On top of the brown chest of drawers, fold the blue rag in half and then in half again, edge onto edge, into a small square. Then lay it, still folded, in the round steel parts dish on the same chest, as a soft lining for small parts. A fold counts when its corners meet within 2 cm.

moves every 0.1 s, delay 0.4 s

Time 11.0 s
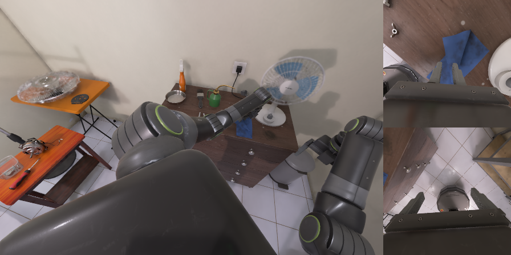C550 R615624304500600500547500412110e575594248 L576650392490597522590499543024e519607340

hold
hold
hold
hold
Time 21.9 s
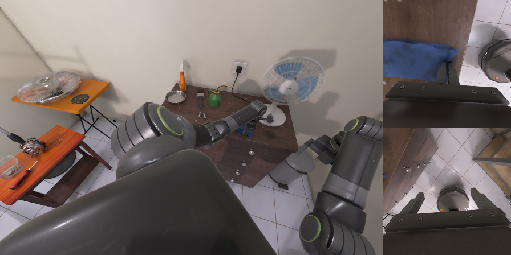C550 R615624305500600500547500412110e575594249 L581665375501600504474504404005e517613335

L506474528506501490500
L508480534508501488500
L509489536510501486500
L508497535510501485500
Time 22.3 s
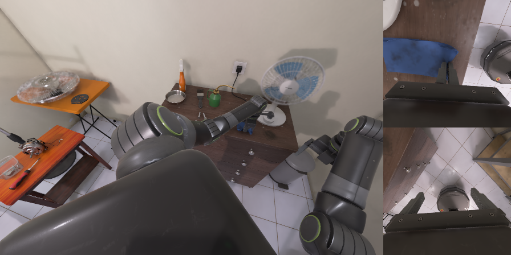C550 R615624304500600500547500412110e575594248 L582659380505600507474508404004e516611337

L507505532508501488500
L506511530506501493500
L505510521
L502504509501500499500
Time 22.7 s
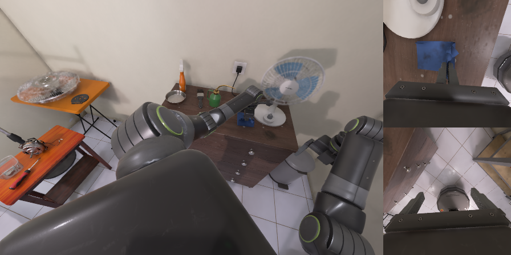C550 R615624304500600500547500412110e575594248 L586651395522596518475523406004e512607344

L500500500501500499500
hold
hold
hold
